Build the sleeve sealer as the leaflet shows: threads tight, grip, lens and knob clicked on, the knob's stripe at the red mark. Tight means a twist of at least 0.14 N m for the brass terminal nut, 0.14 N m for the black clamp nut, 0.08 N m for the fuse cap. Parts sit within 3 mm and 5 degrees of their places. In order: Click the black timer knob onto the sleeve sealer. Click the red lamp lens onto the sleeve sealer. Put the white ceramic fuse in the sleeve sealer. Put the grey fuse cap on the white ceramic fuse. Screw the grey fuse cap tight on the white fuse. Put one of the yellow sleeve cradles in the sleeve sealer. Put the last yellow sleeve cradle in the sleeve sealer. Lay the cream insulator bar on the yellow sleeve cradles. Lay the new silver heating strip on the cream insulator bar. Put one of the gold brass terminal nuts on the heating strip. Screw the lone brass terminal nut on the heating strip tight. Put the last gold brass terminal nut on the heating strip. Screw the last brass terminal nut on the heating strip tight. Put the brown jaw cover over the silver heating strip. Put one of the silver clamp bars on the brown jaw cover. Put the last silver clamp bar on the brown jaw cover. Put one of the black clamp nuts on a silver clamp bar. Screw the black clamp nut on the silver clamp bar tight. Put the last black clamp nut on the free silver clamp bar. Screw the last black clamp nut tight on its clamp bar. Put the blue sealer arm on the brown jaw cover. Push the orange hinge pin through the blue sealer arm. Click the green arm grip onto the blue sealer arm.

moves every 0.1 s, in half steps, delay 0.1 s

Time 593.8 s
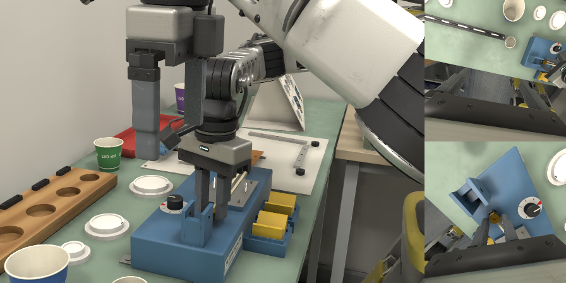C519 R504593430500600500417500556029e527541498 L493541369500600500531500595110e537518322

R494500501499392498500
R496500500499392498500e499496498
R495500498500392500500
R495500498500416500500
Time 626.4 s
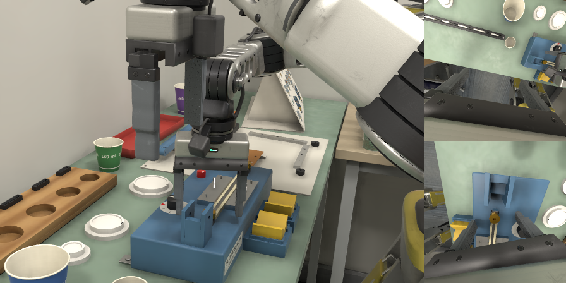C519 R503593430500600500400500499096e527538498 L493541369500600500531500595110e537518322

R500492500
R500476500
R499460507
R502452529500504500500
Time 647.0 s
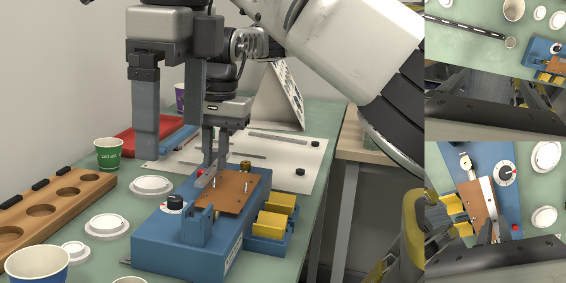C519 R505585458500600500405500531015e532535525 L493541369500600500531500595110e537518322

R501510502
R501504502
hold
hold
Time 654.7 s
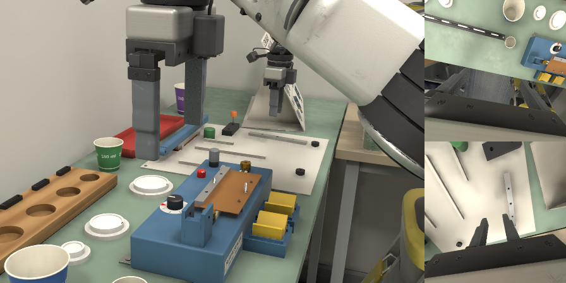C519 R549591576500600499540501592032e620525568 L493541369500600500531500595110e537518322

R515554537
R505550518503500501500
R501538506
R499524503
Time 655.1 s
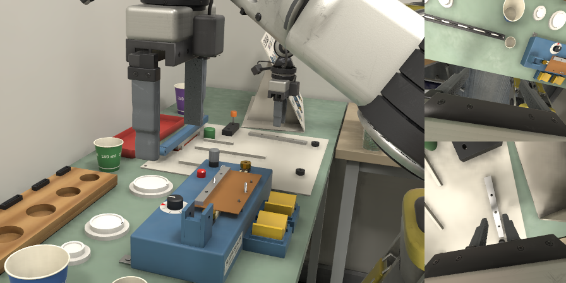C519 R551600583500600499540500592032e619526568 L493541369500600500531500595110e537518322

R500512500
R500504500
hold
R500500500
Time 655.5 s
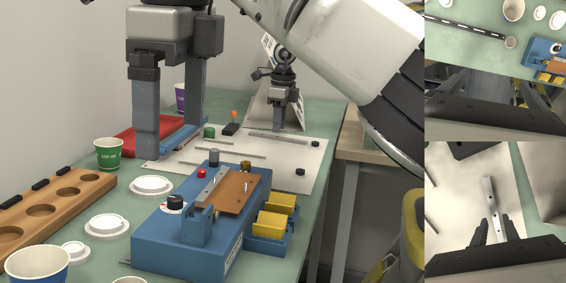C519 R551603583500600500540500592032e618526568 L493541369500600500531500595110e537518322

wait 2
R500510500500502500500
R500518500
R500522500
R498518501500502500500
R498514501
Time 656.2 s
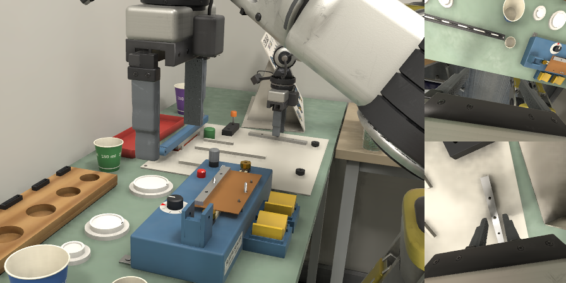C519 R551607583500600500541500591032e618527568 L493541369500600500531500595110e537518322

R498510501
R498506501
hold
hold
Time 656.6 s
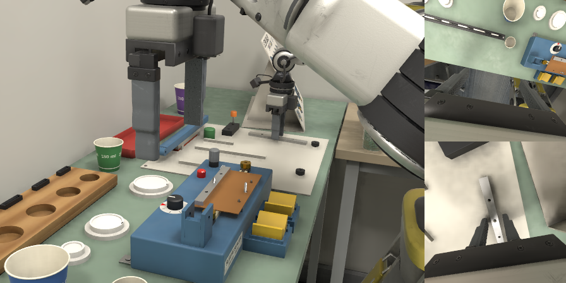C519 R551609583500600500541500591032e617528568 L493541369500600500531500595110e537518322

hold
R500500500500500500468
hold
hold
hold
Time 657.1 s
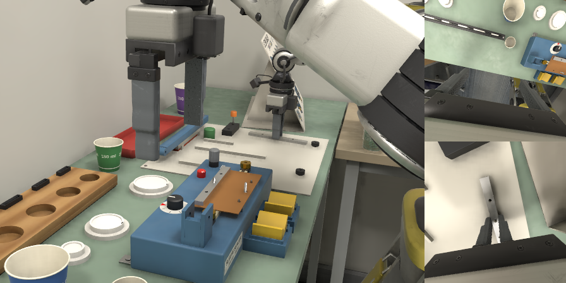C519 R551609583500600500541500591015e617528568 L493541369500600500531500595110e537518322

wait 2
R497482495
R496462488
R494436485
R494420480
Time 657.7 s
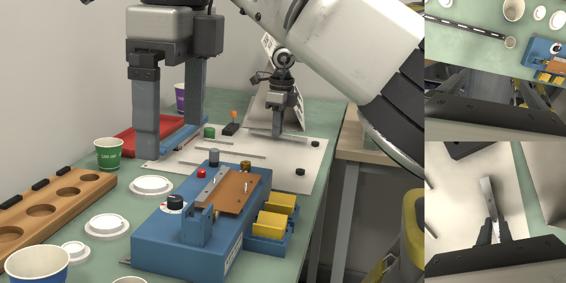C519 R551605582500600500541500591015e617527568 L493541369500600500531500595110e537518322

R494410476
R493414470500498500500
R490432460499490498500
R488454452499480498500
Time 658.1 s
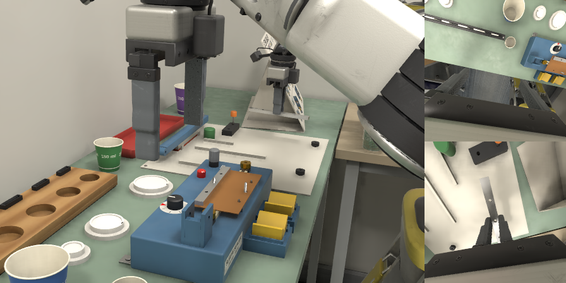C519 R549587577500600500541500591015e621524567 L493541369500600500531500595110e537518322

R484476445500472500500
R484488440498468501500
R485496438498466501500
R483500434500466500500
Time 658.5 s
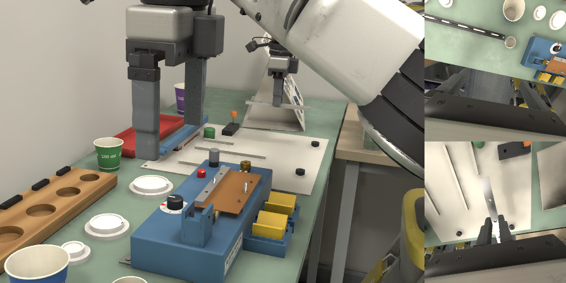C519 R546581566500600500523500597015e619525568 L493541369500600500531500595110e537518322

R483502434499464498500
R484500436499464498500
R484500436500466500500e465504507
R483500434500466500500e463502506
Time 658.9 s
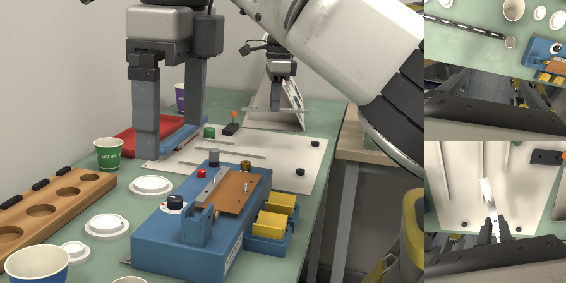C519 R543581550500600500494500600015e611527569 L493541369500600500531500595110e537518322

R483500434498464501500
R484502436498464501500
R485500438500466500500
R487498437500466500500
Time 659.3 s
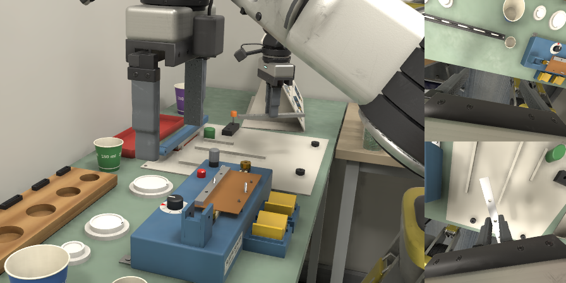C519 R539581538500600500471500596015e604528570 L493541369500600500531500595110e537517321

R486498435500466500500e442506497
R483500434500466500500
R483500434500466500500
R483498434497464499500
